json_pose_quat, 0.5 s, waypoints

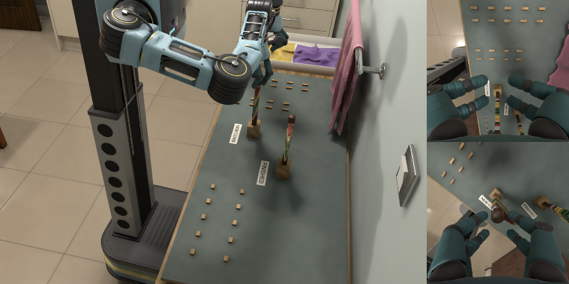R 351 61 247, 2 -2 -100, 75 -66 3, 31, tips 18 -24 130, 19 24 131, -19 24 131, -19 -24 131. L 353 253 248, 0 0 -100, 100 6 0, 26, tips 19 21 109, 19 -21 109, -19 -21 109, -19 21 109. Base. Camera 527 -1064 976, -20 73 -66, 96 27 2
{"right": {"position": [0.351, 0.061, 0.247], "rotation": [0.013, 0.912, 0.411, 0.007], "gripper": 0.031, "thumb": [0.018, -0.024, 0.130], "index": [0.019, 0.024, 0.131], "middle": [-0.019, 0.024, 0.131], "ring": [-0.019, -0.024, 0.131]}, "left": {"position": [0.353, 0.253, 0.248], "rotation": [0.001, -0.687, -0.727, 0.002], "gripper": 0.026, "thumb": [0.019, 0.021, 0.109], "index": [0.019, -0.021, 0.109], "middle": [-0.019, -0.021, 0.109], "ring": [-0.019, 0.021, 0.109]}, "base": [0.000, 0.000, 0.000]}

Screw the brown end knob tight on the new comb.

{"right": {"position": [0.371, 0.059, 0.247], "rotation": [0.016, 0.516, 0.856, -0.001], "thumb": [0.018, -0.023, 0.131], "middle": [-0.019, 0.023, 0.130]}, "left": {"position": [0.353, 0.254, 0.247], "rotation": [0.002, -0.687, -0.727, 0.001], "gripper": 0.027, "index": [0.019, -0.021, 0.108], "middle": [-0.019, -0.021, 0.108], "ring": [-0.019, 0.021, 0.108]}}
